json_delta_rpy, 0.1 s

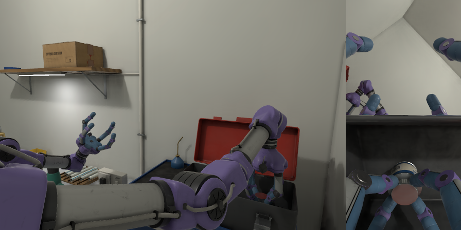R 699 -588 1050, 0 0 -100, 79 61 0, 38, tips 0 -25 178, 28 0 179, 0 32 178, -29 0 179. L 777 151 1225, 11 -60 79, 7 80 60, 136, tips 0 77 179, 78 0 179, 0 -78 179, -78 0 179. Camera -38 -531 1433, 92 35 -15, 36 -93 1

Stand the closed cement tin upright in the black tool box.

{"right": {"position": {"x": 0.1, "y": 0.0, "z": -0.8}, "grip": 0.11, "thumb": {"thumb_x": 0.0, "thumb_y": -4.0, "thumb_z": 2.9}, "index": {"index_x": 8.9, "index_y": -3.6, "index_z": 6.9}, "middle": {"middle_x": 0.4, "middle_y": 9.0, "middle_z": 8.0}, "ring": {"ring_x": -9.1, "ring_y": -2.4, "ring_z": 7.0}}}
